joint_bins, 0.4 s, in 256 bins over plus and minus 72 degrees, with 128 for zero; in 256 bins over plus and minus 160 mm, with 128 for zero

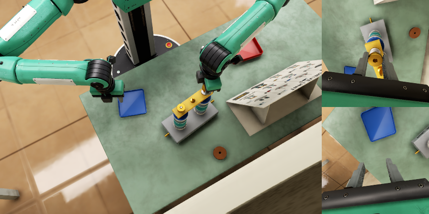R joints 75 74 -76 129 -94 92 87, 429 -337 240, -1 0 -100, 52 85 0, 47. L joints 87 15 -85 89 -93 94 -37, 584 -19 272, 0 0 -100, 93 -36 0, 30. Torso joints 652. Base. Camera 875 -342 1155, -33 15 -93, 51 86 -5

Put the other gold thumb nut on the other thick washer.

128 128 128 128 128 128 128 110 128 128 128 128 128 128 128 44 128 128 128 128
